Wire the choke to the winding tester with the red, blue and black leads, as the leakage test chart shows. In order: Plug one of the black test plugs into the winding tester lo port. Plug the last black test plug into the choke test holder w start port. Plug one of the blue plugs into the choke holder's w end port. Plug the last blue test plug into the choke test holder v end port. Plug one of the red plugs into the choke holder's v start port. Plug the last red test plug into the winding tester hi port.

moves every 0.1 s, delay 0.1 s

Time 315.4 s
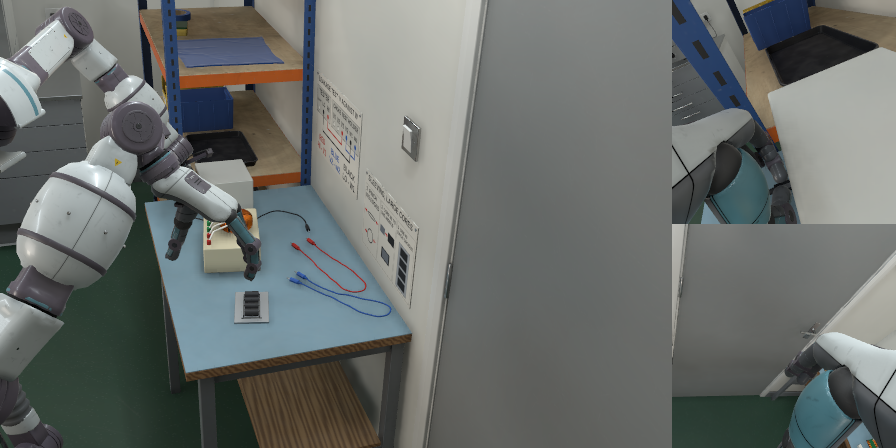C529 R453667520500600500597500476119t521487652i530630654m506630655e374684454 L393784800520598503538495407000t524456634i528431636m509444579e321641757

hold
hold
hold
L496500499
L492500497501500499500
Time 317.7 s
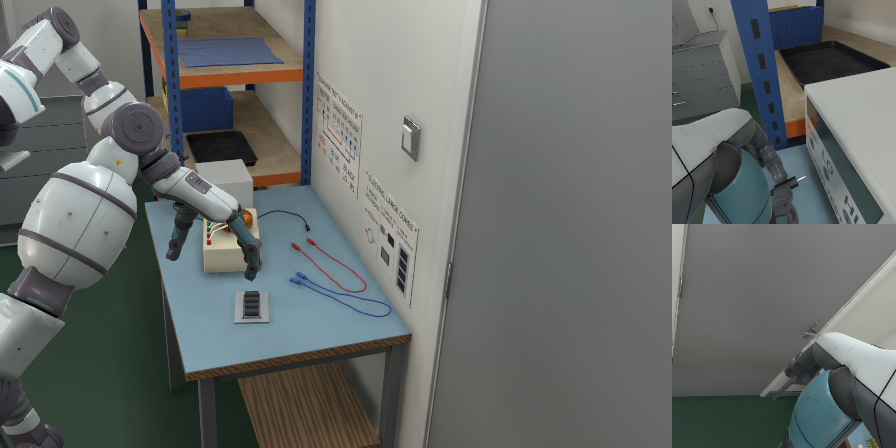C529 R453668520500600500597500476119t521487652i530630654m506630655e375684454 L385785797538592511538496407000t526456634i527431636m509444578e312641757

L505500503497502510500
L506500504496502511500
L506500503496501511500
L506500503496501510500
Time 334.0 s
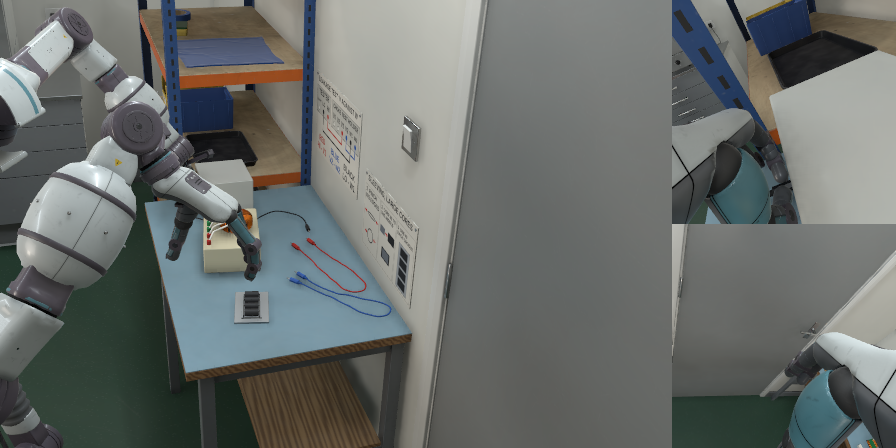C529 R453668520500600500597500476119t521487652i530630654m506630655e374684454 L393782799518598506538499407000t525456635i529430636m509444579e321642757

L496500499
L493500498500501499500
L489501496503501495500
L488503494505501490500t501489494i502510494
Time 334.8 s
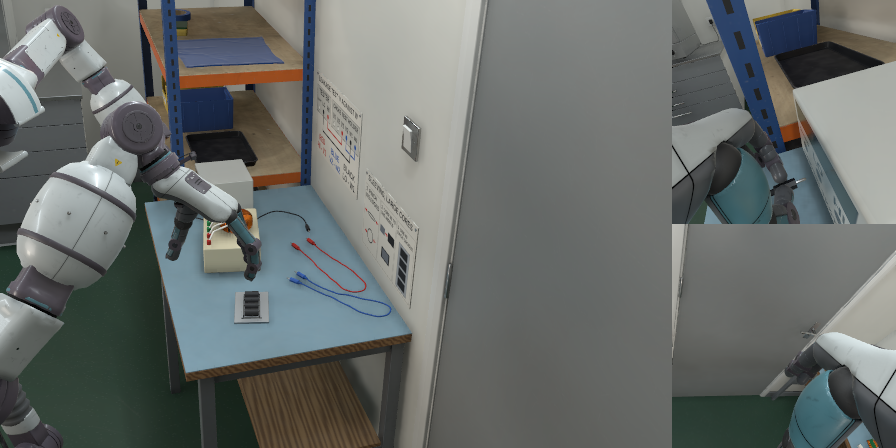C529 R453668520500600500597500476119t521487652i530630654m506630655e374684454 L387783797533593513537500407000t527456634i527430636m509444578e314640757

L500500500500500499500
Lt500492496i501508496
hold
Lm500500501
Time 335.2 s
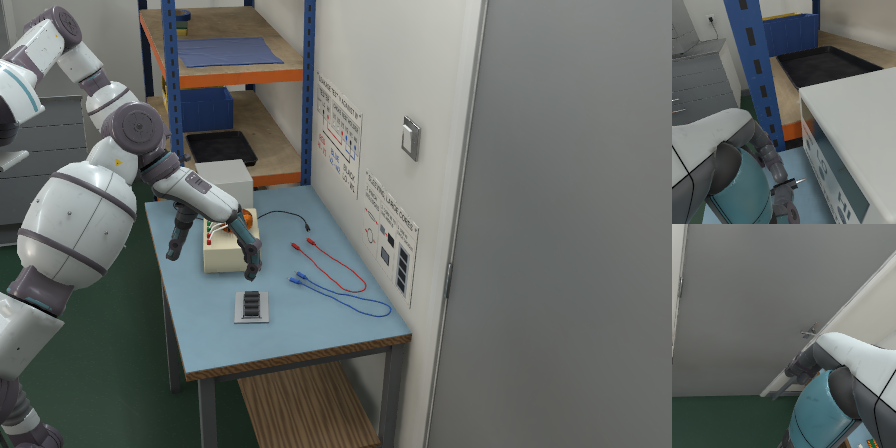C529 R453668520500600500597500476119t521487652i530630654m506630655e374684454 L387784797537592514536500407000t527456634i528430636m509444578e313640757

L501500501
L503499502498500504500
L505498503497500509500
L507498504496500512500t500491496i501509495
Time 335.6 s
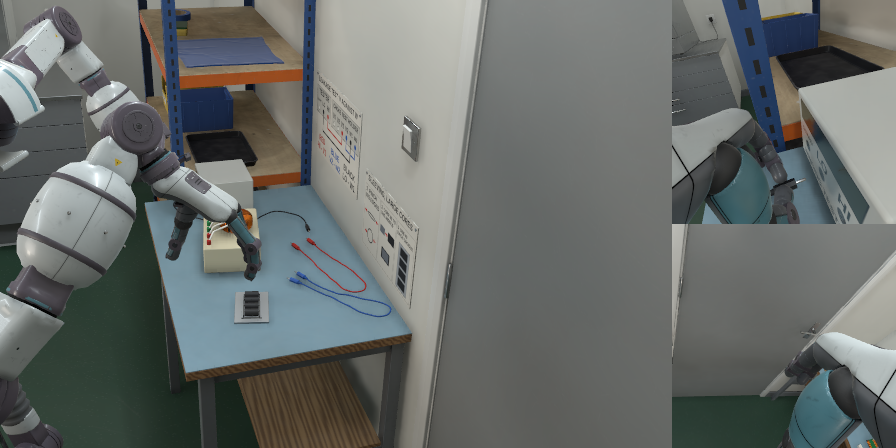C529 R453668520500600500597500476119t521487652i530630654m506630655e374684454 L387784797535593513536499407000t526456634i527430636m509444579e314640757

L507499505496499512500t500492496i501508495
L507499504496499509500
L506499503497500506500
L505500502
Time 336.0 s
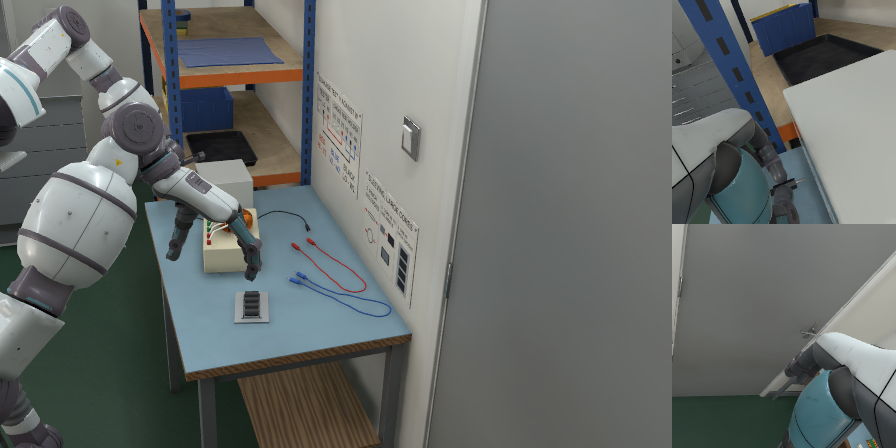C529 R453668520500600500597500476119t521487652i530630654m506630655e374684454 L389783798521597509537500407000t526456634i527430636m509444579e319640757

L505500502500500501500
L504500502
L503500501
L503500501
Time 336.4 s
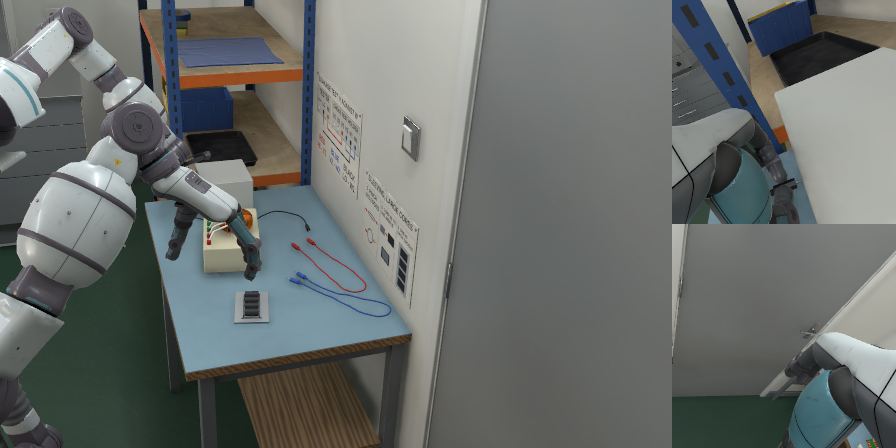C529 R453668520500600500597500476119t521487652i530630654m506630655e374684454 L391783799518598508537500407000t526456634i527430636m509444579e321641757

hold
L502500501t500491496i502509495
L503500501t500490495i502511494
L504500501t500491496i502509495
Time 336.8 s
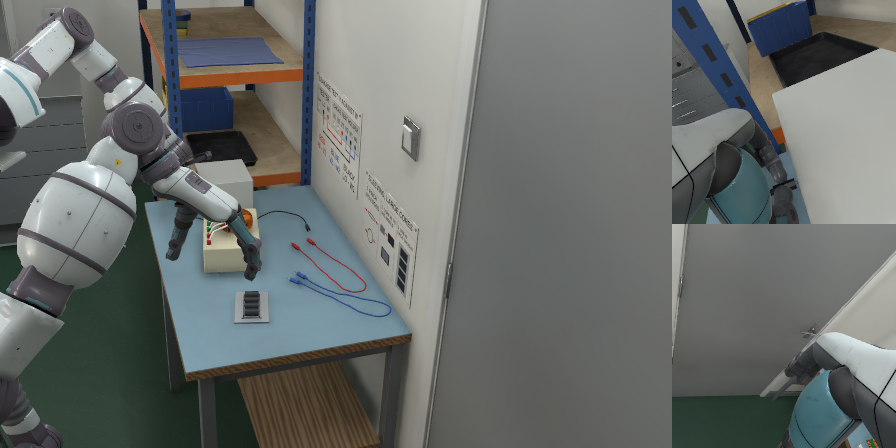C529 R453668520500600500597500476119t521487652i530630654m506630655e374684454 L391783799518598508537500407000t526456634i527430636m509444579e321641757

L504500502t501490495i502511494
L500501500t502487494i503513492
hold
hold
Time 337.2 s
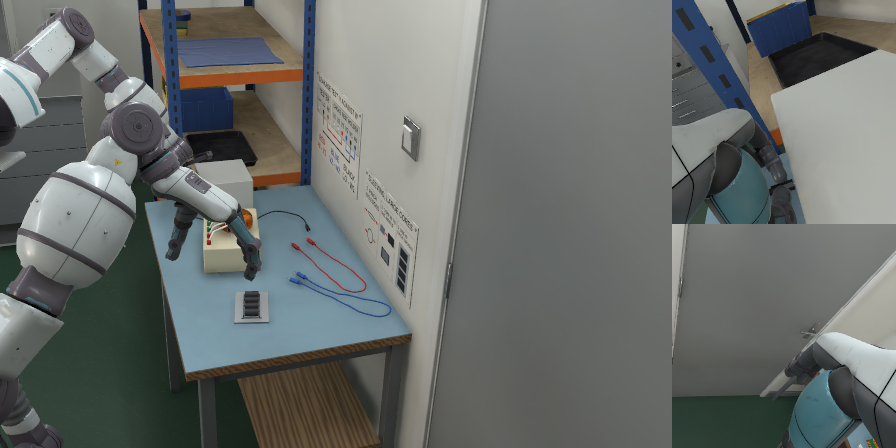C529 R453668520500600500597500476119t521487652i530630654m506630655e374684454 L392783800518598508537500407000t524456634i527430636m509444579e322641757

Lt502488494
hold
hold
L501500500500501500500t503486493i502515490
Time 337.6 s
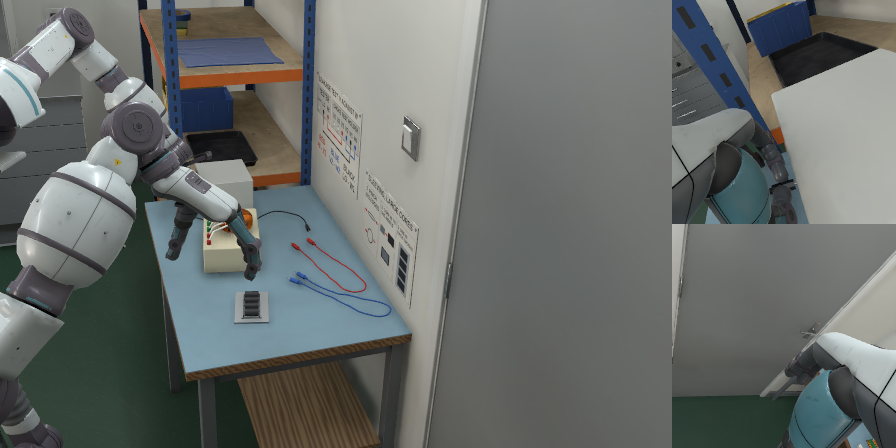C529 R453668520500600500597500476119t521487652i530630654m506630655e374684454 L392783799518598508537500407000t525456634i529430637m509444579e322641757

L501500500501502499500t503484492i502517489
L500500501502503497500t503485492i504515490
L500500501502505495500t502487493i503514491m500500499
L500500500502506494500t502491496i502510494
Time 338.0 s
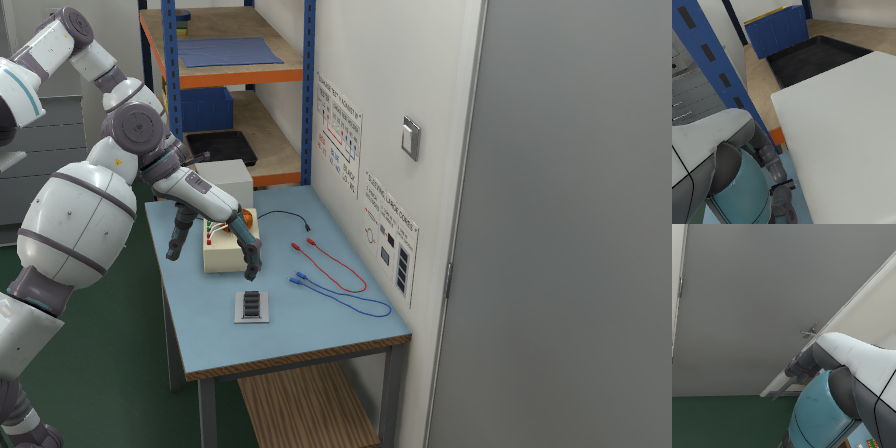C529 R453668520500600500597500476119t521487652i530630654m506630655e374684454 L392783800521597509534501406000t524456634i527430636m509444579e321641757

L500500500502505493500t502493497i502509495
L501500500502502494500
L501500500502499495500
L500500500500497498500
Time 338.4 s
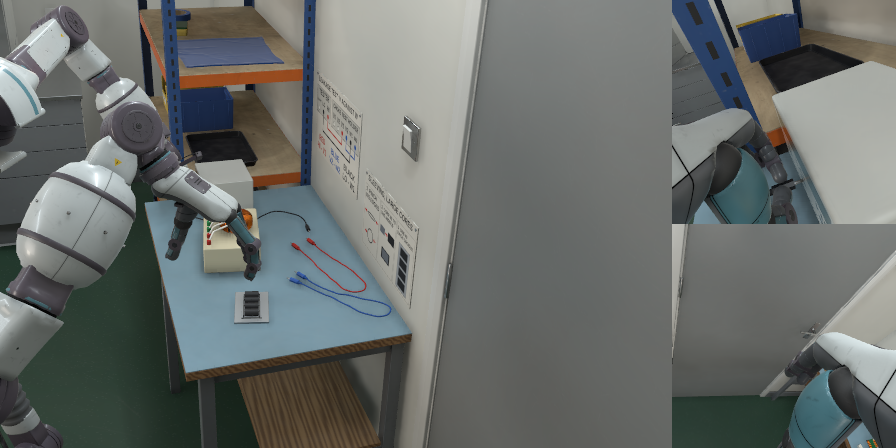C529 R453667520500600500597500476119t521487652i530630654m506630655e374684454 L392783800529595510529501404000t525456634i527430636m509444578e318640757

L500500500498495503500
L501500500498494506500
L502500500497494508500t502491496i502510494m500500501
L502500501497495508500
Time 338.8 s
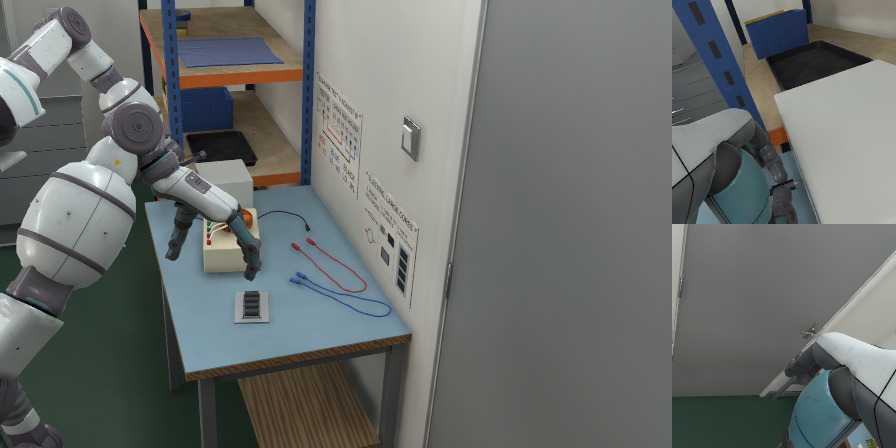C529 R453668520500600500597500476119t521487652i530630654m506630655e374684454 L392783799525596510535500406000t525456634i527430636m509444578e320641757

L502500501497495509500
L501500501497495509500t502489495i502512493
L501501501497495509500t502488494i502513492
L500501501497497508500t502486493i502514491
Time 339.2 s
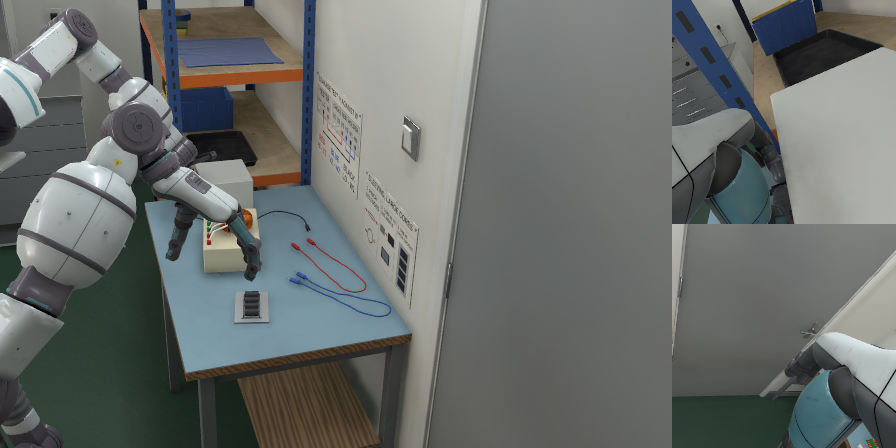C529 R453668520500600500597500476119t521487652i530630654m506630655e374684454 L392783799513599507542501409000t525456634i528431636m509444579e324642757

L500501501497500506500t503484492i503515490
L499500501499503502500i503516490
L499500501501505497500
L499501501502505494500
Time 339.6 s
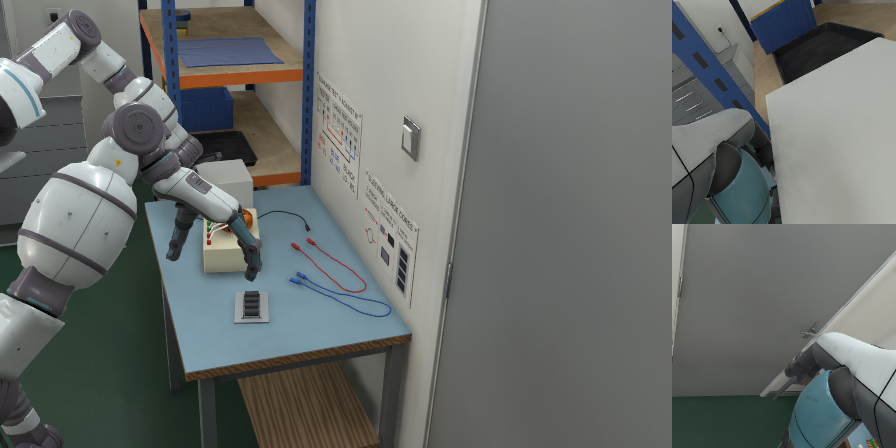C529 R453668520500600500597500476119t521487652i530630654m506630655e374684454 L392783799507600505540502409000t525456634i529431636m509444579e326643757

L500500500503503492500t501485493i500515490
L501499499502501493500t502485492i500516489
L501499498t502484492
Lt503486492i500515490
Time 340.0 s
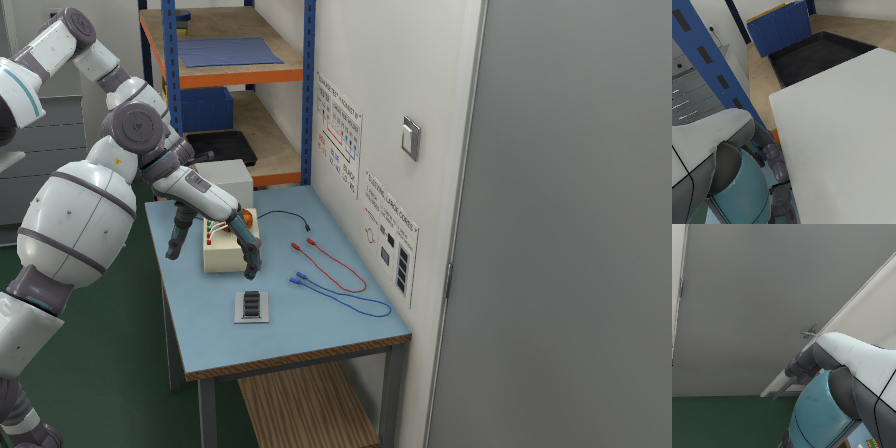C529 R453667521500600500597500476119t521487652i530630654m506630655e374684454 L392783800517598507537500407000t524456635i528431636m509444579e323641757

Lt504484492
Lt502488494i501512492m500500499
Li497513491
Lt503487493i499515490
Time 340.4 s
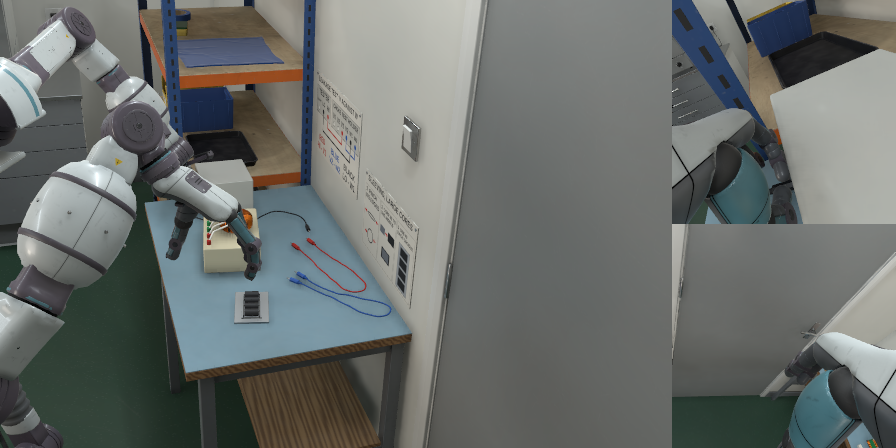C529 R453667521500600500597500476119t521486652i530630654m506630655e374684454 L392783800517598507537500407000t524456635i529430636m509444578e323641757

Lt504489495i502511494
Lt503492496i502508495
hold
hold
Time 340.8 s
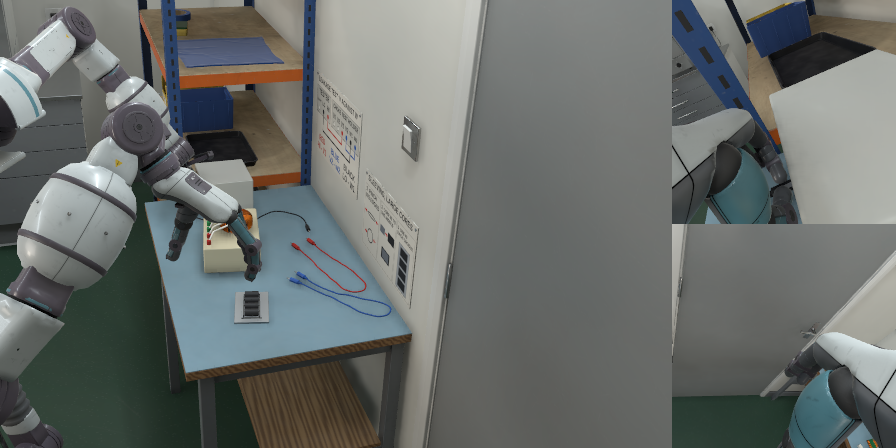C529 R453668520500600500597500476119t521487652i530630654m506630655e374684454 L392783799517598507537500407000t525457635i527431636m509444578e323641757

hold
L501501501
L502501501t502490495i501510494m500500501
L503500501t503489494i502511493
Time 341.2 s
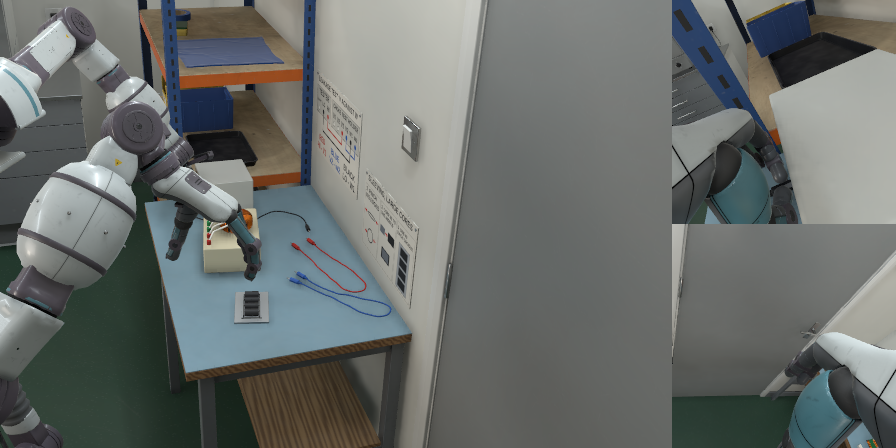C529 R453668520500600500597500476119t521487652i530630654m506630655e374684454 L392783800517598507537500407000t525457634i528431636m509444578e323641757

L503500501t503487494i502512493
L503500502t503485493i503514492
L500500500t503483492i503515490
Li502516490
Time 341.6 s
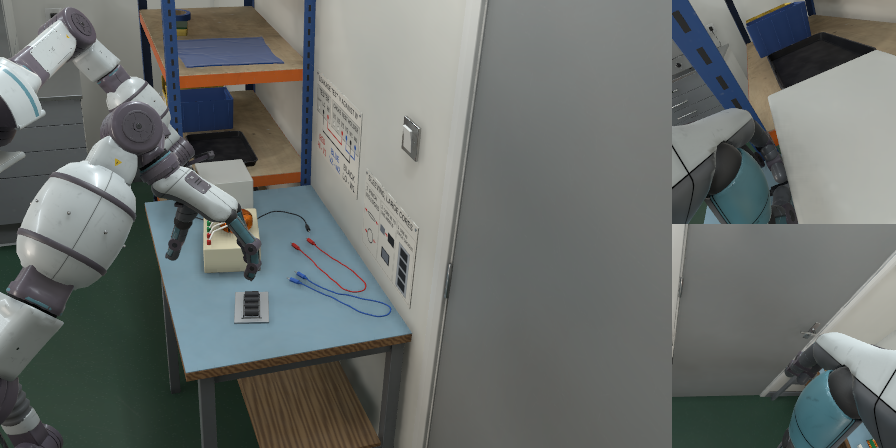C529 R453667520500600500597500476119t521487652i530630654m506630655e374684454 L393783800517598508537501407000t525456634i530431636m509444579e323641757

Li501516489
Li503516490
hold
hold
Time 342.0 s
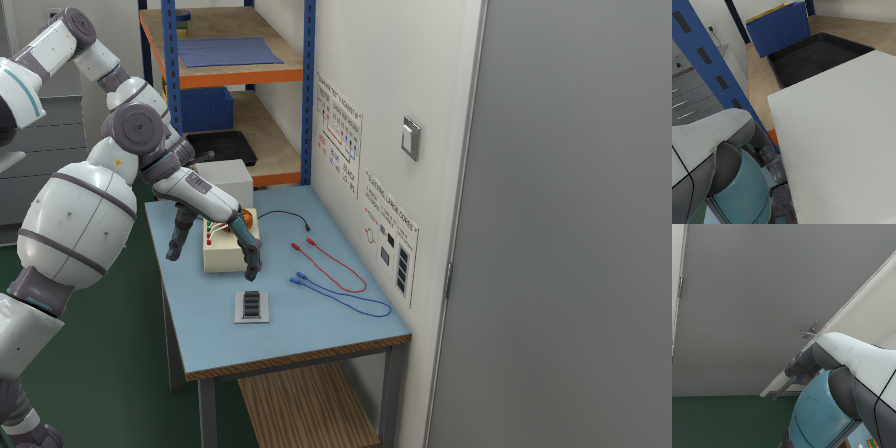C529 R453668520500600500597500476119t521487652i530630654m506630655e374684454 L393783800517598507537500407000t524456634i527431636m509444579e323641757

L496501499
L492501498501500499500
L487503496503500495500
L486504495505500490500t503485492i503514491
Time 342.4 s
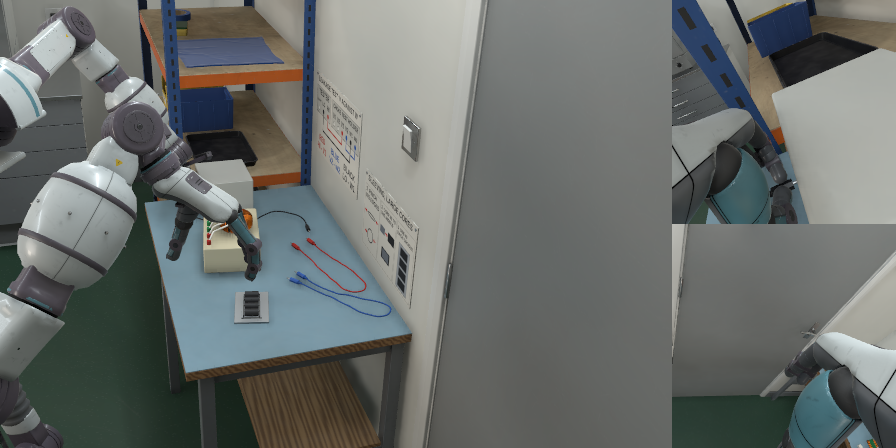C529 R453668520500600500597500476119t521487652i530630654m506630655e374684454 L391783799518598508537501407000t525456635i527431636m509444579e322641757

L486505494505500488500t503487493i503512492m500500499
L488505495505500488500t503491496i502509495e481505500
L491505496504500491500i501510494e478510500
L494503498502500495500i501510494e484508500
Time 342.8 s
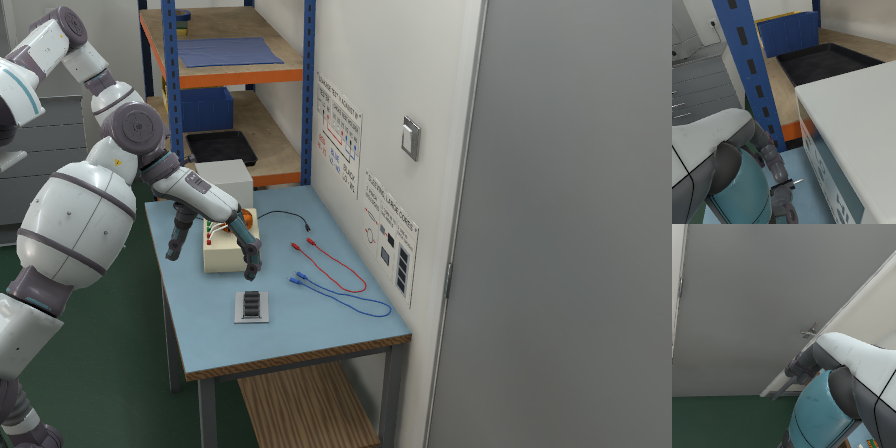C529 R453668520500600500597500476119t521487652i530630654m506630655e374684454 L386785798534593515537501407000t525456634i528431636m509444578e317640757

Lt502492496i502508495
hold
Lt501492496
hold
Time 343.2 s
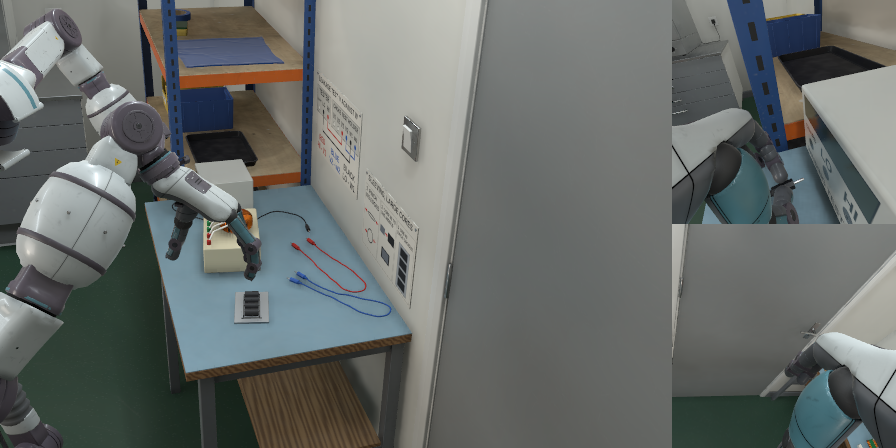C529 R453668520500600500597500476119t521487652i530630654m506630655e374684454 L385785797536592515537501407000t526456634i528431636m509444578e313642757

hold
L501499500500500501500
L503497500499500503500
L505495500498500506500
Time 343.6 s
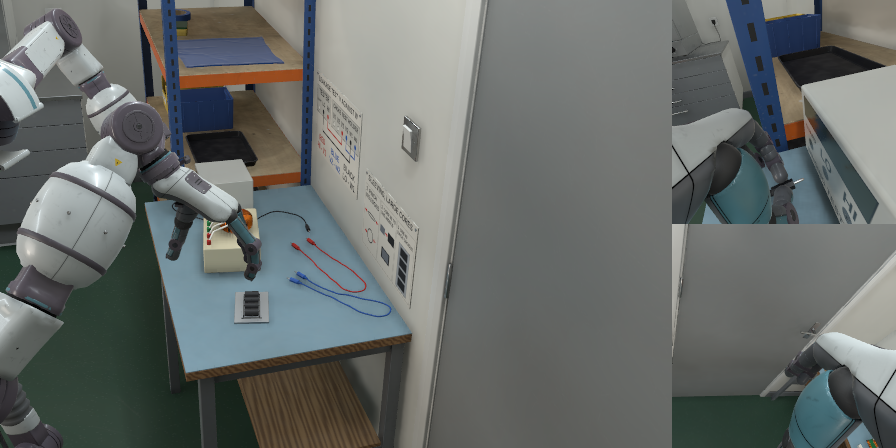C529 R453668520500600500597500476119t521487652i530630654m506630655e374684454 L386785797535592515537501407000t526456634i528431636m509444578e313642757

L506495501497500507500
L506495501497500508500
L506495501497501508500
L506495500497501507500
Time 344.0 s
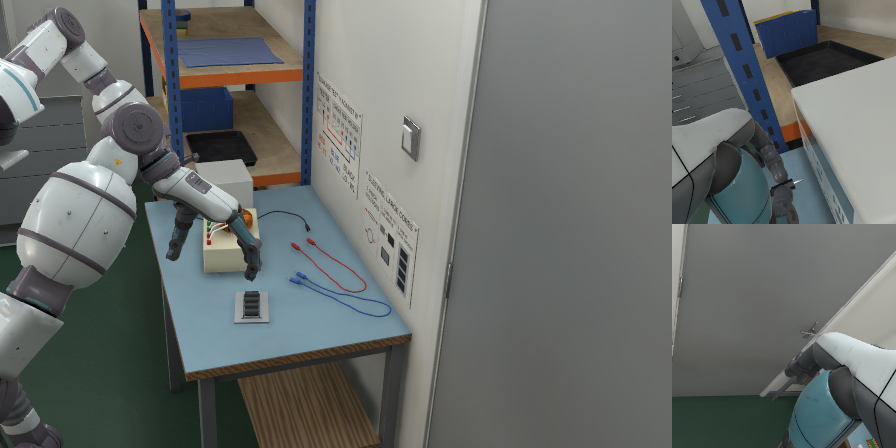C529 R453668520500600500597500476119t521487652i530630654m506630655e374684454 L387783797526596512537502407000t526456634i528431636m509444578e315641757

L505495501497500507500
L505495501498500507500
L505496501498500506500
L506498501
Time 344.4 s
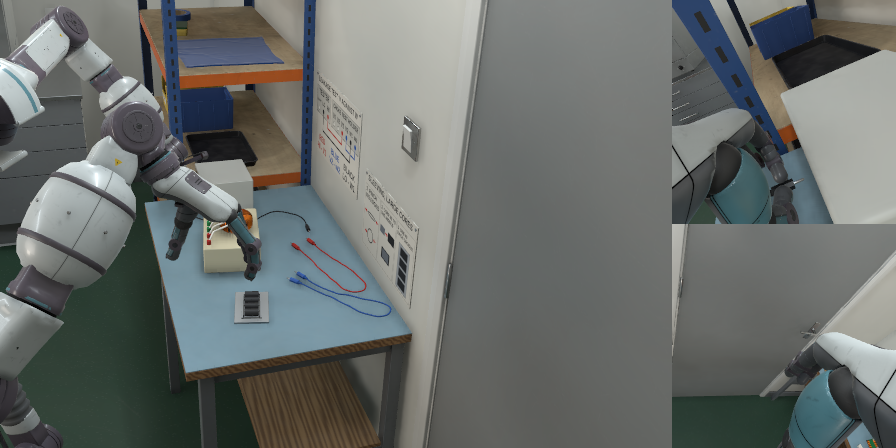C529 R453668520500600500597500476119t521487652i530630654m506630655e374684454 L389781797516598509536502407000t526456634i528431636m509444578e318641757

L506499501499500502500
L505499501
L504500502
L503500502
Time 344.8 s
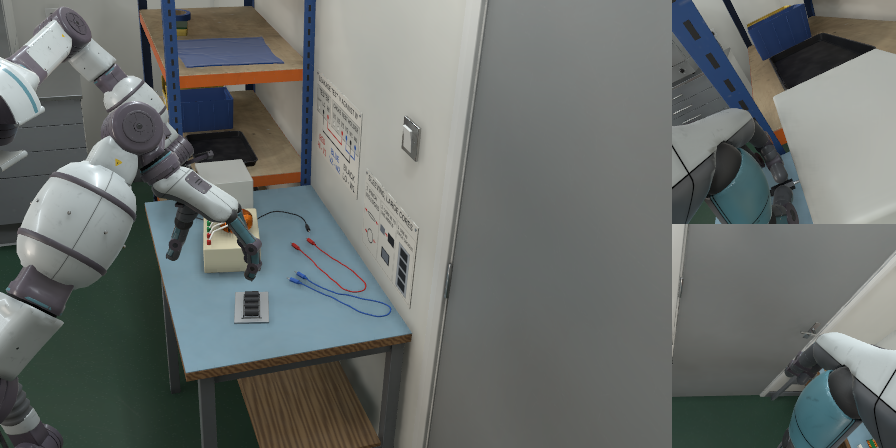C529 R453668520500600500597500476119t521487652i530630654m506630655e374684454 L391781798514599507536502407000t526456634i528431636m509444578e320641757

L504500501
L503500501
L503500501m500500501
L503500501t501490496i501510494
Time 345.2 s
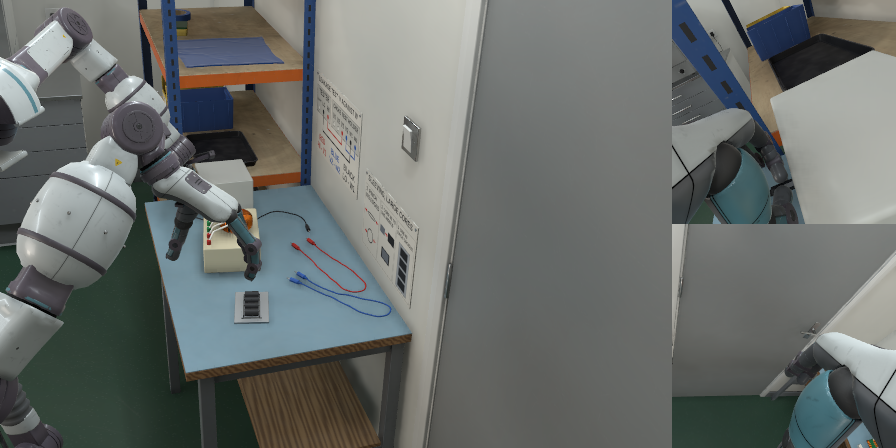C529 R453668520500600500597500476119t521487652i530630654m506630655e374684454 L392781798514599508536502407000t525456634i528431636m509444578e320642757

L500500500t502489495i502512493
Lt503487494i503513492
L500501500i502513492
Li500514491
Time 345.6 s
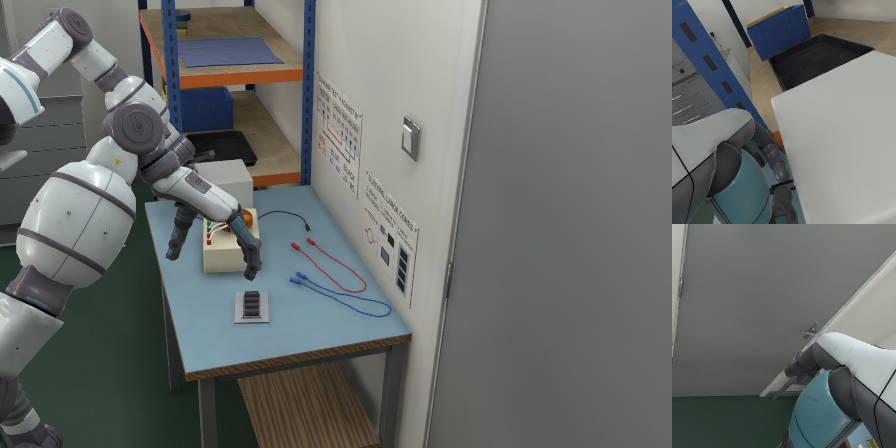C529 R453668520500600500597500476119t521487652i530630654m506630655e374684454 L392781798514599508536502407000t525456634i531431636m509444579e320642757

hold
hold
Li502513492
L501500499501501499500t502491496i501509495m500499498
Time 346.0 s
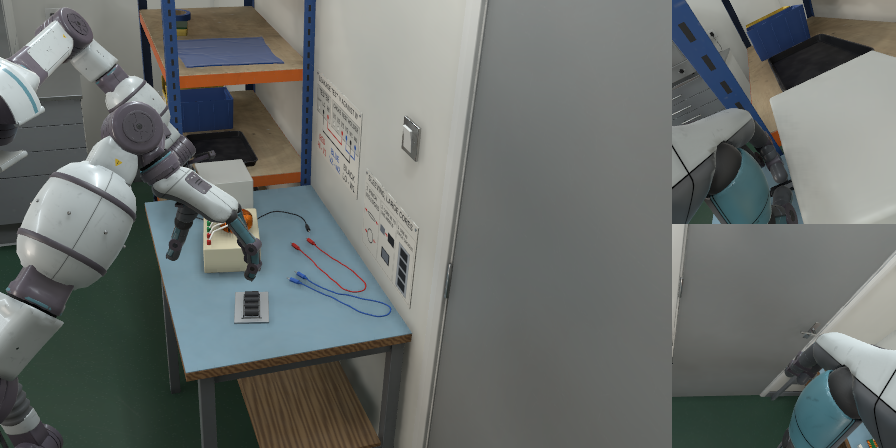C529 R453668520500600500597500476119t521487652i530630654m506630655e374684454 L392781798514599508536502407000t525457635i528431636m509444579e321642757

L501500500502503497500t502492496i501508495m500500499
L500500500502504495500
L500500500502505495500t502491496i502509495
L501500500502506494500t502492496i502508495
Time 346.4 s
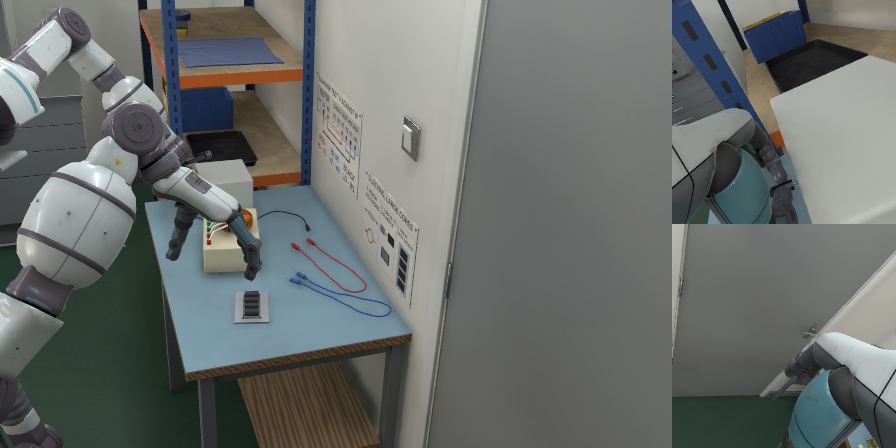C529 R453668520500600500597500476119t521487652i530630654m506630655e374684454 L392781798519598509532502405000t525457635i527430636m509444578e319641757

L501500500502505493500
L501501500502502493500t502491496i502509495m500500501
L501501500502499495500t501492496
L501500500500496499500t502491496i502510494
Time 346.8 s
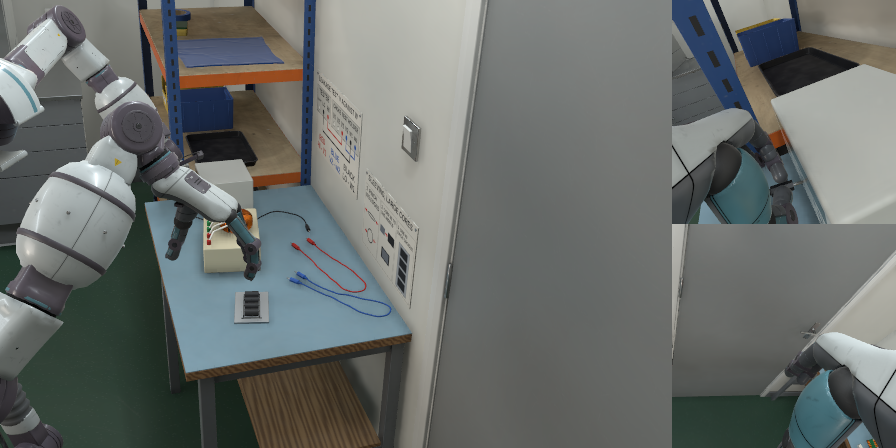C529 R453667520500600500597500476119t521487652i530630654m506630655e374684454 L393781798528596510528502404000t525456634i528430636m509444578e316640757

L502500500498494504500t502489495i501512493
L502500500497494507500t502487494i501513492
L501500500497494508500t503486493i503514491
L501500501497495508500t503484492i504515490
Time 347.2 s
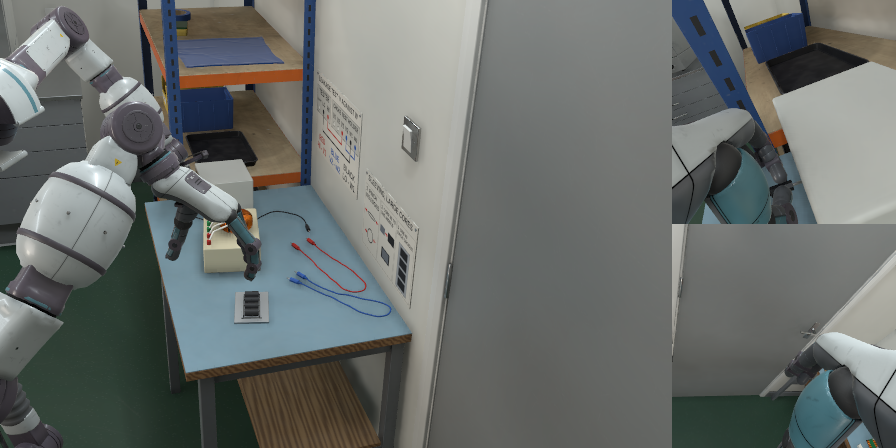C529 R453668520500600500597500476119t521487652i530630654m506630655e374684454 L393781798522597510534502406000t525456634i527430636m509444579e318641757

L502500500497495508500i502516489
L501500500497495509500
L500500500497495509500t502485492i503514491
L501500501497498508500t502484492i502515491
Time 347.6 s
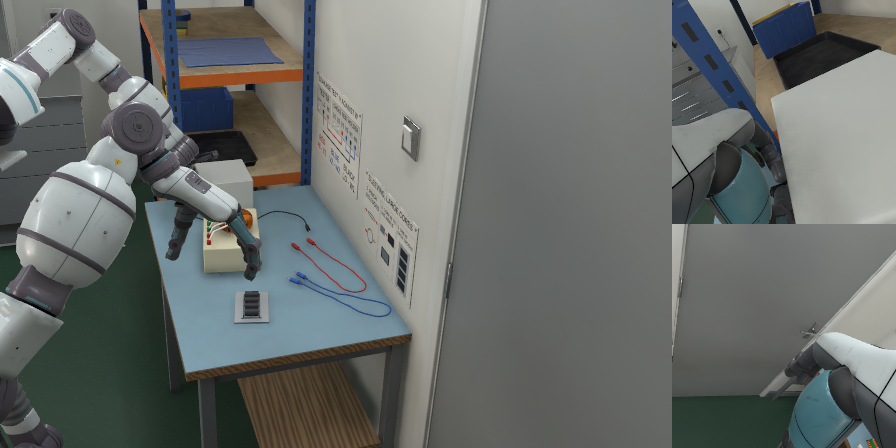C529 R453668520500600500597500476119t521487652i530630654m506630655e374684454 L392781798510599508541503409000t526456635i529431636m509444579e322642757

L501500500498501505500t502483491i502516490
L500500500499504501500t502485492i502514492
L499500500501505497500t501489494i502510494m500500499
L498500501503505494500t501492496i501508496
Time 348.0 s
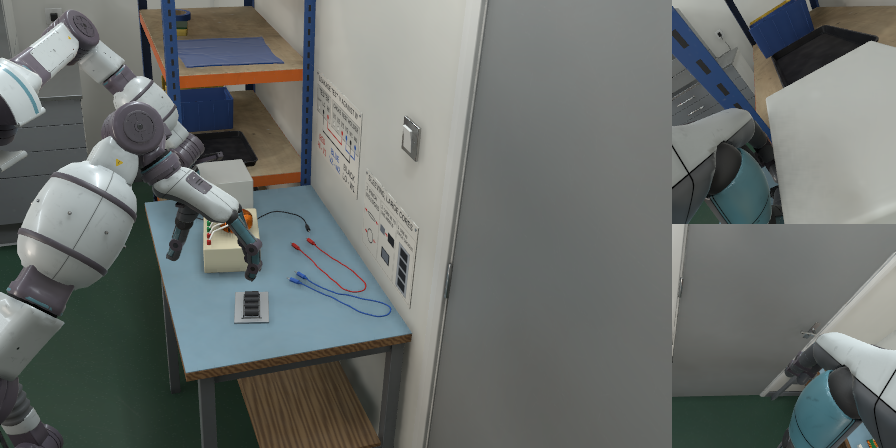C529 R453668520500600500597500476119t521487652i530630654m506630655e374684454 L393781798505600505539503408000t525457635i527431636m509444579e325643757

L499500500503503492500
L499500499502501494500
L500500500501500497500i502508495
hold
